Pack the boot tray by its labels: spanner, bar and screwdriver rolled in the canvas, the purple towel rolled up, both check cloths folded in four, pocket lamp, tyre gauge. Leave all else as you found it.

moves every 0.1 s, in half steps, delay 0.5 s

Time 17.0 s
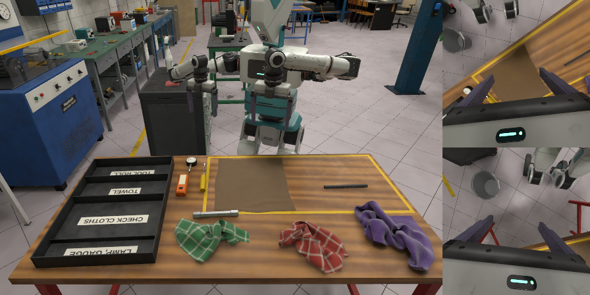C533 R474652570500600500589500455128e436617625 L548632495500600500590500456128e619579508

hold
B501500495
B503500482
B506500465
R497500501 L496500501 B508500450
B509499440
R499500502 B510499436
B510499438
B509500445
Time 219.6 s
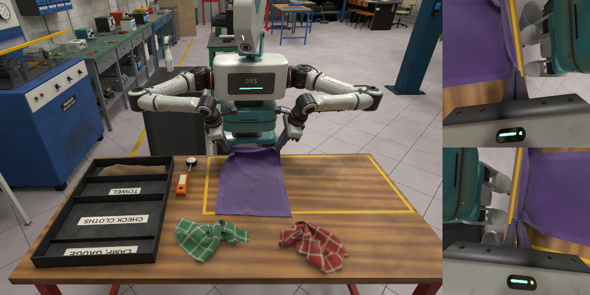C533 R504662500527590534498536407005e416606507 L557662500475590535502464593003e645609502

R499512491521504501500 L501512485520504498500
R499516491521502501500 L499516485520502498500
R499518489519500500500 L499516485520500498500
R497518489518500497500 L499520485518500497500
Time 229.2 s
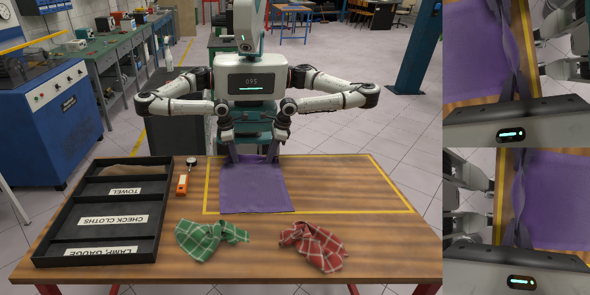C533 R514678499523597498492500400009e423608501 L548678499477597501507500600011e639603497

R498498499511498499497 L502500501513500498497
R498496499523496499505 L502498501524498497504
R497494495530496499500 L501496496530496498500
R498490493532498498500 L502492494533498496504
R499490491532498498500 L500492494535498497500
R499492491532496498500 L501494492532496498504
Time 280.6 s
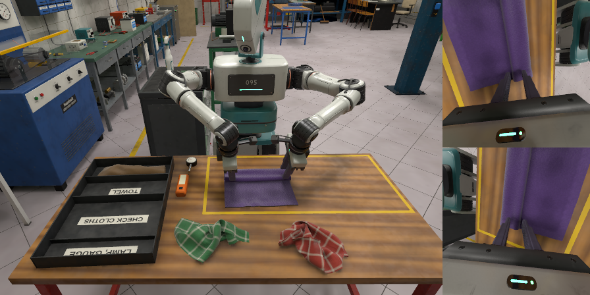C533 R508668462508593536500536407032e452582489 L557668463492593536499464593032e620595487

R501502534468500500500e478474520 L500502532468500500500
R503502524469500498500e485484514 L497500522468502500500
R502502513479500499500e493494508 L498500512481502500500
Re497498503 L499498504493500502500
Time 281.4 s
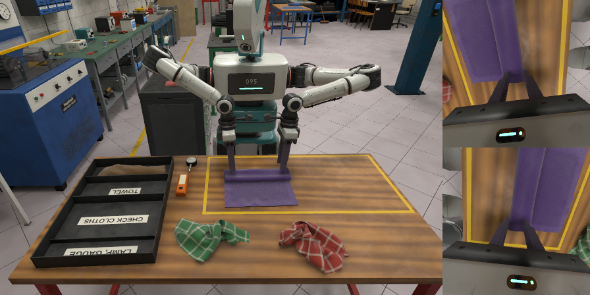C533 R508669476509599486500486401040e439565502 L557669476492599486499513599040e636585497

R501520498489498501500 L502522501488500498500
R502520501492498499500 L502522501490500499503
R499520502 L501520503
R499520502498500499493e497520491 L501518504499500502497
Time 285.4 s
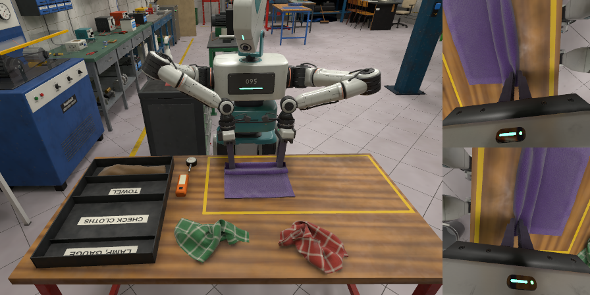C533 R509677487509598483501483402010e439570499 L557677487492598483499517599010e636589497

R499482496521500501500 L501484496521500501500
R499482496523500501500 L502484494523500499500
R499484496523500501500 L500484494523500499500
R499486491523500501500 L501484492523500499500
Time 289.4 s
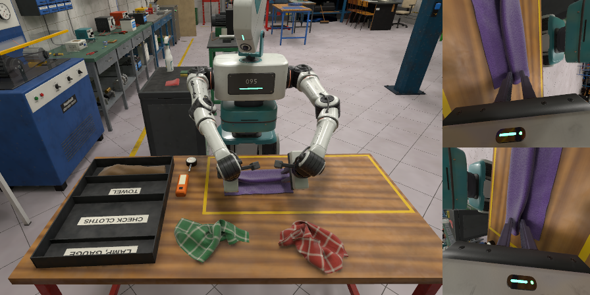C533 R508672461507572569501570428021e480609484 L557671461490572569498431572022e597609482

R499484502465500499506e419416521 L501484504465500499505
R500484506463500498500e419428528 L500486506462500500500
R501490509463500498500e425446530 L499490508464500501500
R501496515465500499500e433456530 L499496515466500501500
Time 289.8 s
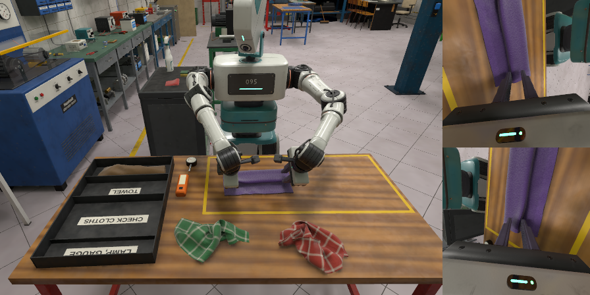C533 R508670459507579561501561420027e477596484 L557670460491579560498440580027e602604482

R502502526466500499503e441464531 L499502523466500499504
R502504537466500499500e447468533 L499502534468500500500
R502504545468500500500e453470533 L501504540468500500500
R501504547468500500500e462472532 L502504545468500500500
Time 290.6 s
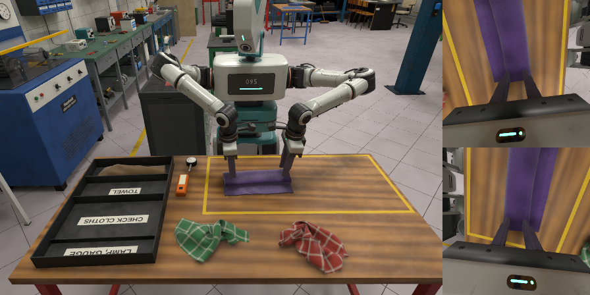C533 R508667465507599514501514401036e447570495 L557668466492599514498486599036e628587492

L501500504
hold
R500502500
R501502498499500502500 L501502498500498500500
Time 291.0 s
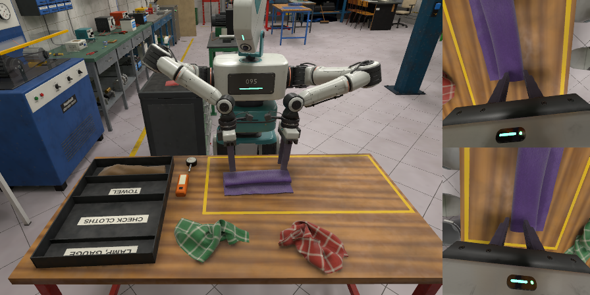C533 R508668474508599489501489401040e441564502 L557668474492599489498511599040e635582498

R500508487494498500500 L499508491496498501500
R499516477489498501500e499516491 L499516485489498501500
R501522473489498501500e501524485 L497520482487498500500
R503522473490498499503e499526485 L499520485491498501503
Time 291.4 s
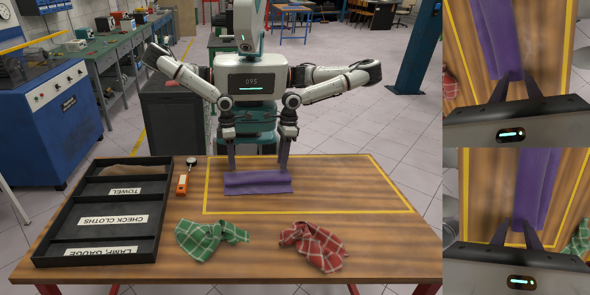C533 R508668475509598482501482402040e440563503 L557669476492598481499519598040e635581498

R501522484e498522487 L500520494496498501500
R499520496e499516489 L500520500498500499497
R499518502500500500494e499516491 L499518502
R499516502e496520492 L499518502499500502495
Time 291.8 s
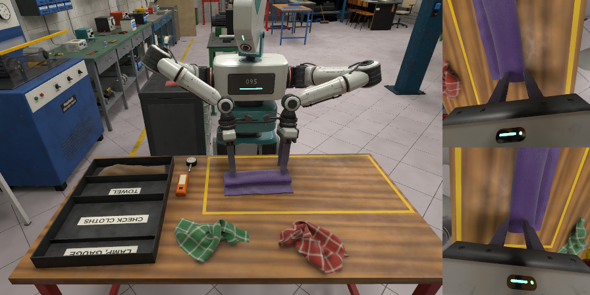C533 R508670473509597478502477403040e440565501 L557670474492597477497522597040e635582498

R499512502498500499493e497516495 L499514502
R500510500498500499504e501508496 L499510502500500500500
Re503504497
R499504502502500501500
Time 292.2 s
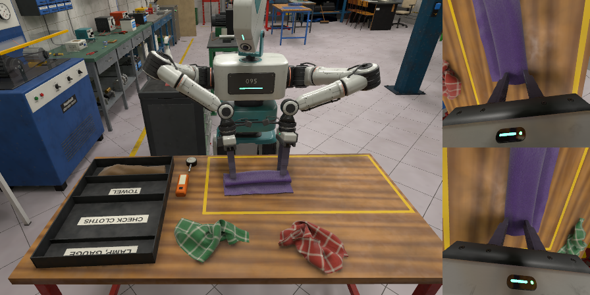C533 R509675469509596474503473404043e440569498 L557675472492596473497527596043e634584496

hold
hold
R500504500500500500497
R500504500500500500509
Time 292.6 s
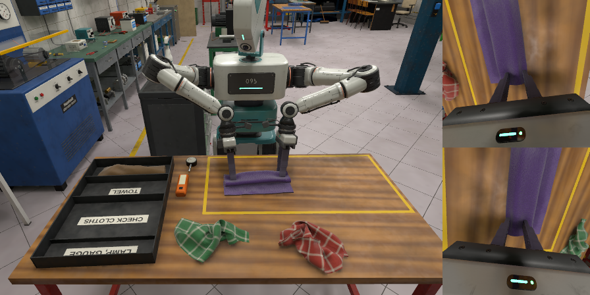C533 R509677470509596473503472404036e439572497 L557678472492596472496527596036e633586495

hold
R500504500502500501500
hold
hold
R499502502502500501495 L501502503503500499495
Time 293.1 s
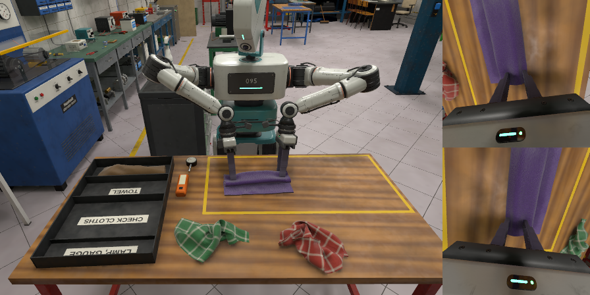C533 R509677470509596472503472404037e440572497 L557678472492596472496527596036e633586495

R499502504504500499490 L501502504504500499490
R498502506 L501502504
R500500506504500499490 L503502505504500499490
R500500506 L502502507
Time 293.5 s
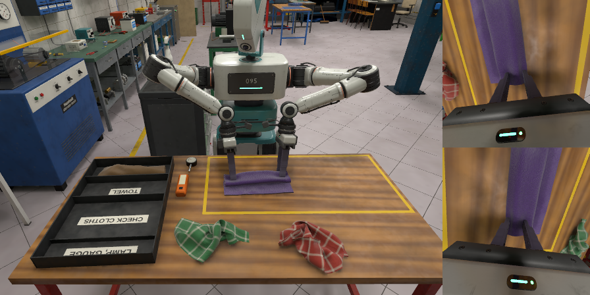C533 R509677470509596473503472404036e440572497 L557678472492596472496527596036e633586495

R498500506504500501490
R498500506504500501500 L501502504504500499500
R498500506504500499490 L503500505
R498498506 L503500505504500499490
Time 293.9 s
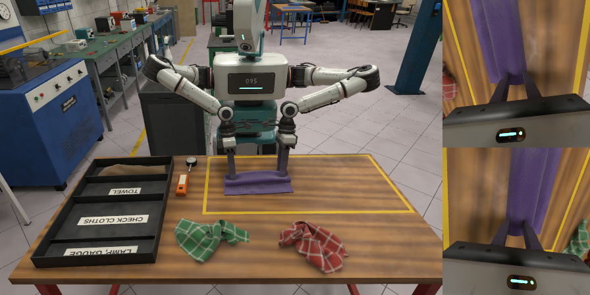C533 R509677470509596474503474403028e439572497 L557677473492596474496526597036e633586495

R498498506504502499492 L501500504504500499490
L501500503502500501490
L501502503500500500490
hold
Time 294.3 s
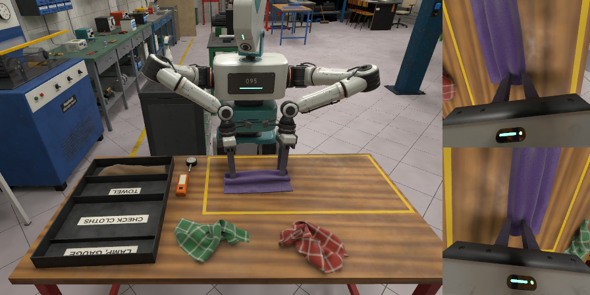C533 R509677471509597477503476403024e439572498 L557677474492597476496523597027e633586495

L500502500501500498490
L500502500503500499490
hold
L502504501500500500500
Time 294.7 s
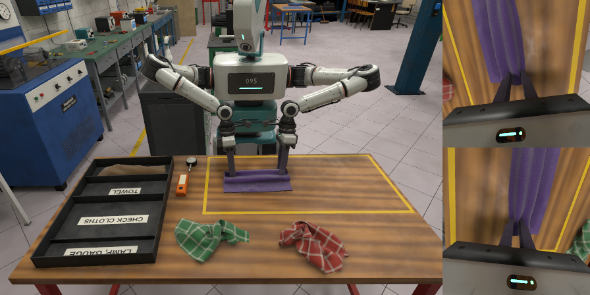C533 R508676472510597479502478402015e438572498 L557677474492597478496522597022e634586496

hold
L502504501500500500504
hold
R500502506502498501500 L503502505504500499500
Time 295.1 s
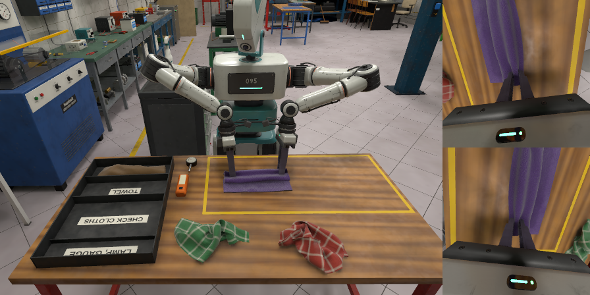C533 R508676472510597479502478402015e438572498 L557677475492597478496522598016e634585496

R499500515506498502500 L503500511506500500500
R497498520508500503500 L502498520506500500500
R499496523508500503500 L503496524509500499500
R498494525508500501500 L502494526509500499500
R497494527508500501500 L502492526509500499500
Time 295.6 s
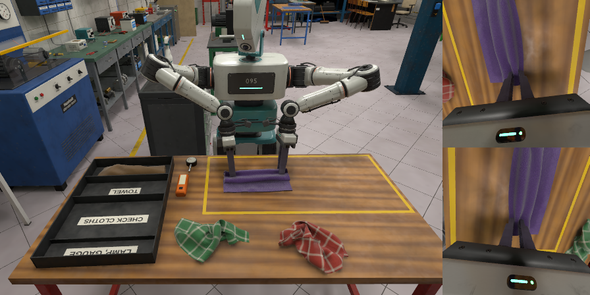C533 R508676472510597479502478402015e438572498 L557677475492597478496522598016e634585496

R498492525508500501500 L500492525509500499500
R499492523509500503500 L501490523511500499500
R499488521510500501500 L502488520511500499500
R500484519510500501500 L503484516511500499500
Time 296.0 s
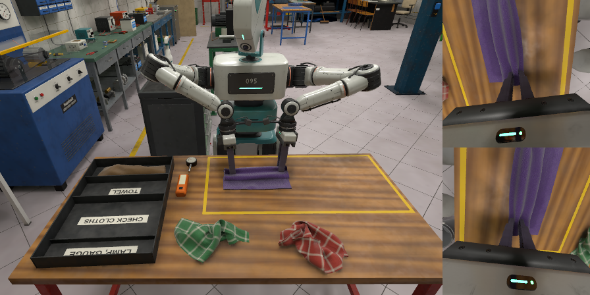C533 R509675477509598484503483401015e438572498 L557676479492598483496516599017e635585496

R498480518512500502500 L501480515513500500500
R499478516513500500500 L501478515513500500500
R497476514513500500500 L501476515513500500500
R498476512512500502500 L501476515513500500500
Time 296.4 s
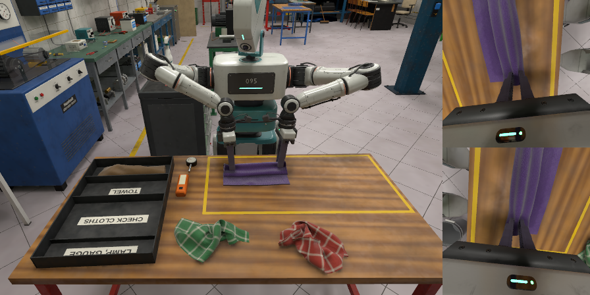C533 R508674481509599489503489401015e437571499 L557674484492599489496510599016e635585497

R501482509512500502500 L501480511511500499500
R500486506510500501500 L502486507508502501500
R499492504e503496503 L501492504506502500500
R499498502e503494503
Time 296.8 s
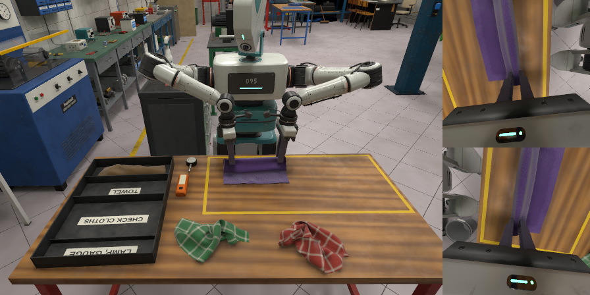C533 R508669486509600499503499400015e435571500 L557669488491600500496500600016e636584498

hold
hold
R497502495511500499500 L501504496508500501500
R497504489523500501500 L501506490519500500500
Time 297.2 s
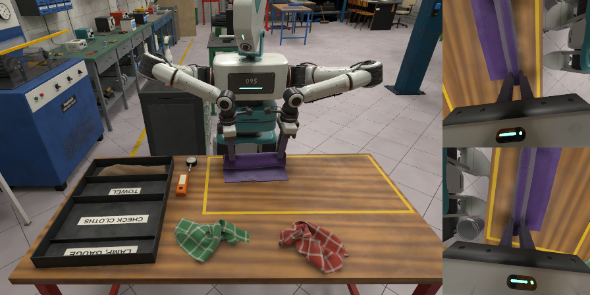C533 R508665488508599507503506400015e435571500 L557665490491599506497493600016e637583499

R499506483528500503500 L499508483525500500500
R500506481529500501500 L500508481527500501500
R501506479529500501500 L500508481527500501500
R499506478527500501500 L501508479528500499500e472518478
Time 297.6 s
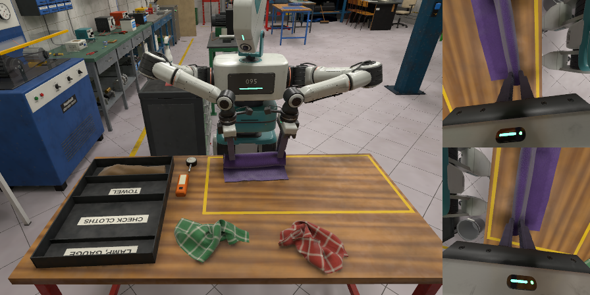C533 R508665488508599508503508400015e435570501 L557665490491599509497491600016e637583499

R499506478527500501500 L501508477528500499500e468518477
R499508478527500501500 L501508479525500500500
R499510478525500502500 L501510479525500502500
R499510478525500502500 L501512477525500502500
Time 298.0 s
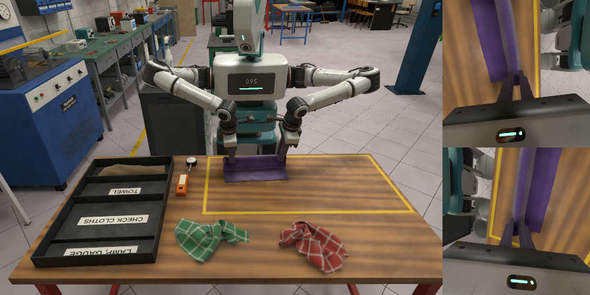C533 R508666484507595529503529404015e438577496 L557666486490596528497472596016e634587496

R498510480523500501500 L501510479522500499500
R499510483520500503500 L502510482520500498500
R499510485518500502500 L502512482519500500500
R499512485516500501500 L501514484517500499500
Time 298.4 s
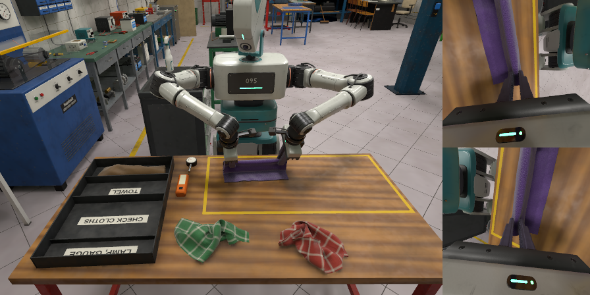C533 R508667479507587549503548413015e445585490 L557668482490588547497453588015e628592491

R499514483515500501500 L501512485515500499500
R499512485512498502500 L500512487513502500500
R497510489512498502500 L499510489510500501500
R498508493510500501500 L500506494509500499500
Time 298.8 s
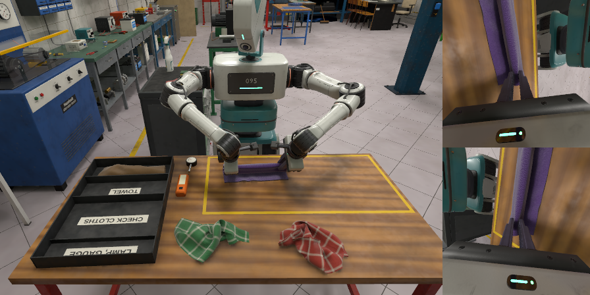C533 R508669475507579561502561421014e454594486 L557670478489579560497439580015e620599486

hold
hold
L501500498500500500500
hold
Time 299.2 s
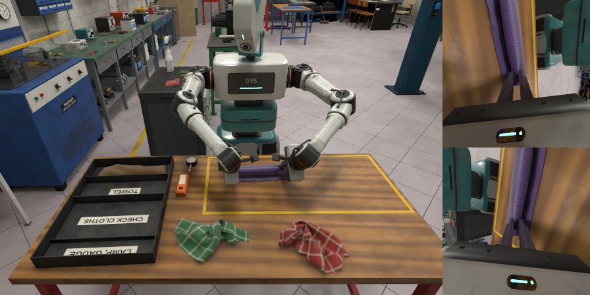C533 R508672471506570571502571430014e464602484 L557673474489570570497429571014e611605484

hold
R499498502500500500515 L501498503500502500515
R499498504500500500512 L501498504500502500512
R499498504 L501496504
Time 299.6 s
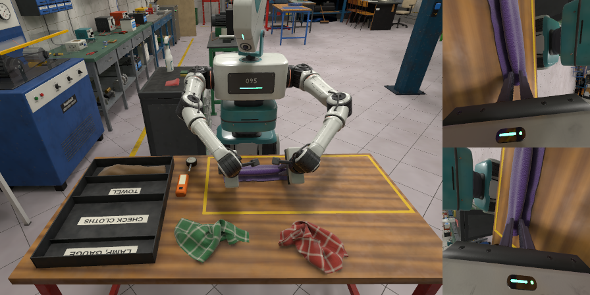C533 R508673471506568573502573432014e468606484 L557673474489568572497427568014e608607483

R499496502500500500514 L501494503502500501508
R501494496 L501492496
R502494488500500500504 L501494490499500502504
R500494481 L499492485
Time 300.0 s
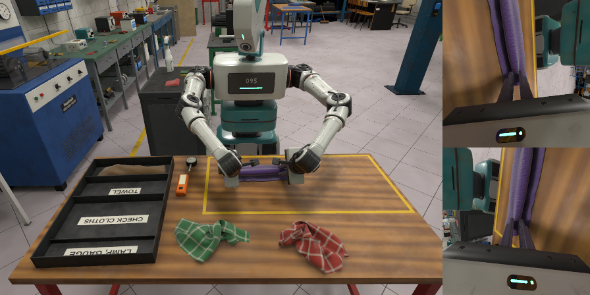C533 R508672471506568573502573432014e468606484 L557673473489568573497427568014e608607483

R499492478 L498492480500500500500
R499490483502498501500e539502503 L498490480
R501490485499498502509e535492501 L499490483500500500504
R502488488494500500500e504474499 L503490486492500499500
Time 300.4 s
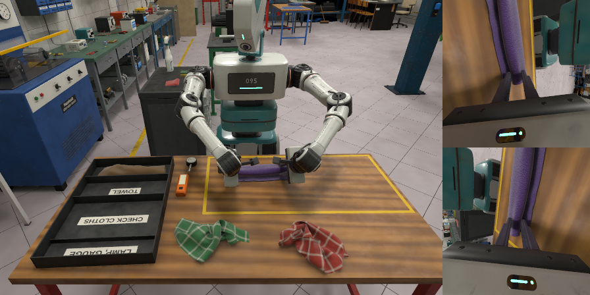C533 R508671471506568573502573432030e467605484 L557672473489567573498426568031e608607483

R501486496487500500507 L506488487484500499500
R502486501477500499500 L515486488475500498500
R504486499471500499507 L519486487469500498504e556450515
R507484498465502499500 L523486489466500499500
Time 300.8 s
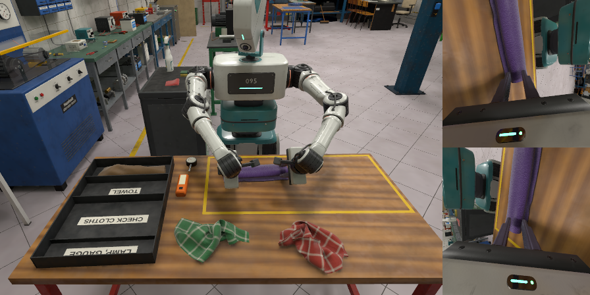C533 R508670467506567574502574432039e474606484 L557670469489568573498427568035e605607482

R508484501463500498507 L525484487464500501500
R510488501467500497500 L526482485465500499500
R510494501471500499506 L525482483466500499503
R511498504477500501500 L525480481469500498500
